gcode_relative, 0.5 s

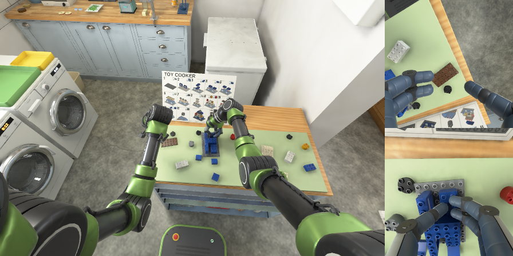R 642 -62 57, 0 0 -100, 11 -99 0, 2, tips 0 -10 145, 12 9 146, -12 10 146. L 540 226 151, 0 0 -100, 49 87 0, 44, tips 0 31 129, 12 -30 130, -12 -30 131. Base. Camera 100 7 899, 56 5 -83, 9 -100 0

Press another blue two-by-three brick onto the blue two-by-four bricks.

T1 G91 G1 X1.0 Y-0.7 Z15.7 A0.1 B-0.2 C0.0 S0.0
T1 M100 (thumb) 0.0 4.5 -3.4
T1 M100 (index) 0.0 -3.5 -2.1
T1 M100 (middle) 0.0 -4.1 -1.9
T2 G91 G1 X1.1 Y-0.2 Z-0.5 A0.0 B0.0 C0.0 S44.0
